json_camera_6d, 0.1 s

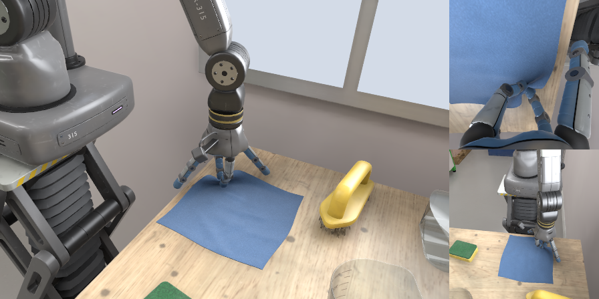R -3 58 726, -4 84 54, -29 -53 80, 0, tips 0 -4 124, 88 0 115, 0 9 124, -88 0 115. Camera 455, 3 -84 -54
{"arm": {"position": [-0.003, 0.058, 0.726], "rotation": [-0.957, 0.124, -0.260, -0.286, -0.527, 0.800], "gripper": 0.000, "thumb": [0.000, -0.004, 0.124], "index": [0.088, 0.000, 0.115], "middle": [0.000, 0.009, 0.124], "ring": [-0.088, 0.000, 0.115]}}

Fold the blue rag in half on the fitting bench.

{"arm": {"position": [-0.002, 0.054, 0.718], "rotation": [-0.957, 0.124, -0.261, -0.286, -0.527, 0.800], "gripper": 0.000, "thumb": [0.000, 0.005, 0.119], "index": [0.085, 0.000, 0.117], "middle": [0.000, -0.003, 0.118], "ring": [-0.087, 0.000, 0.117]}}
